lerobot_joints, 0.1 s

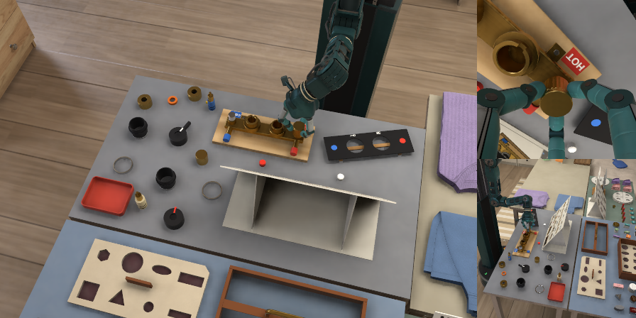R joints -9 -10 120 -39 -96 -114, 343 -26 72, 1 0 -100, -42 91 0, 30, tips 0 -23 152, 20 11 153, -20 12 152. Torso joints 773. Base. Camera 1197 227 1321, -46 -25 -85, -43 90 -3
{"j1.pos": -9.2, "j2.pos": -9.7, "j3.pos": 119.9, "j4.pos": -38.5, "j5.pos": -95.8, "j6.pos": -114.3, "grip.pos": 20, "thumb_x.pos": 0.0, "thumb_y.pos": -23.1, "thumb_z.pos": 152.3, "index_x.pos": 19.6, "index_y.pos": 11.3, "index_z.pos": 152.5, "middle_x.pos": -20.3, "middle_y.pos": 11.7, "middle_z.pos": 151.9, "t1.pos": 772.8, "forward.pos": 0.0, "left.pos": 0.0, "turn_left.pos": 0.0}

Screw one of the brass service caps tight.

{"j1.pos": -9.8, "j2.pos": -7.9, "j3.pos": 118.3, "j4.pos": -40.7, "j5.pos": -101.3, "j6.pos": -107.7, "grip.pos": 10, "thumb_x.pos": 0.0, "thumb_y.pos": -12.0, "thumb_z.pos": 147.9, "index_x.pos": 6.5, "index_y.pos": 3.8, "index_z.pos": 146.0, "middle_x.pos": -7.3, "middle_y.pos": 4.3, "middle_z.pos": 145.6, "t1.pos": 772.8, "forward.pos": 0.0, "left.pos": 0.0, "turn_left.pos": 0.0}
